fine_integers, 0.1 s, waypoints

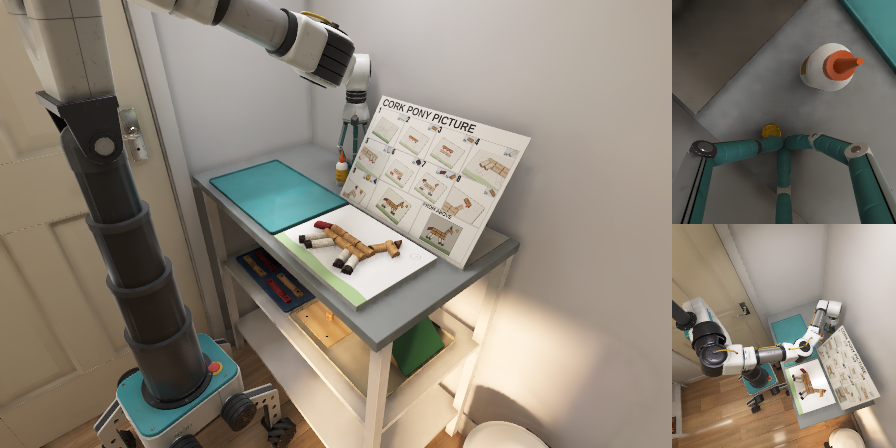R 675 -85 30, 0 0 -100, -15 99 0, 3, tips 0 -8 199, 7 4 200, -7 4 200. Base. Camera -180 -805 532, 61 57 -55, 68 -73 0
67524,-8505,2969,2348,-31318,-12,300,0,-823,19922,676,364,19978,-680,381,19978,0,0,0

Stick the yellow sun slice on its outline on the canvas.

67645,-8492,2881,2352,-31351,32,1166,0,-2481,19978,576,364,19978,-580,281,19978,-5,-67,-1
